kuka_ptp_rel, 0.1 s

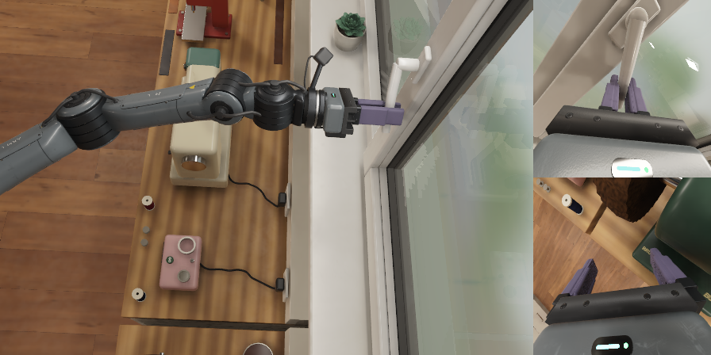R joints -6 29 -39 118 -43 -51 -131, 290 -20 125, 24 49 -84, 73 -66 -18, 94. L joints 85 45 -55 56 -19 -12 -73, 848 455 741, 100 -2 3, -3 -79 61, 16. Torso joints 729. Camera 604 31 1437, 4 39 -92, 100 4 6

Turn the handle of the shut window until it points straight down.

L: PTP_REL {A1 0.72, A2 0.44, A3 -1.68, A4 -0.81, A5 0.23, A6 1.34, A7 -3.49}
L: GRIP(0.2)
